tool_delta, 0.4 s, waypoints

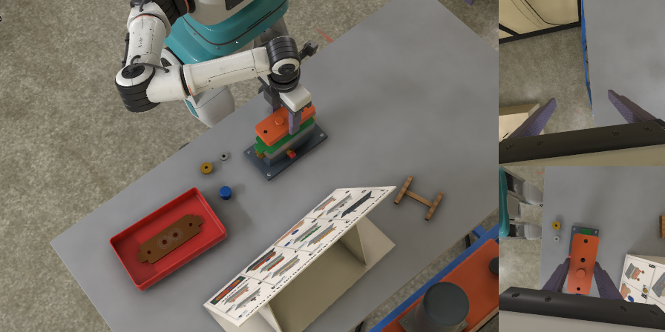R -3 1509 849, 0 100 0, 61 0 -79, 56. L 511 1504 1215, 0 100 0, -76 0 -65, 128. Base. Camera 2562, -5 90 43, 100 6 0

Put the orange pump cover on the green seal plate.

R500499510500500500490 L500500500 B500500500
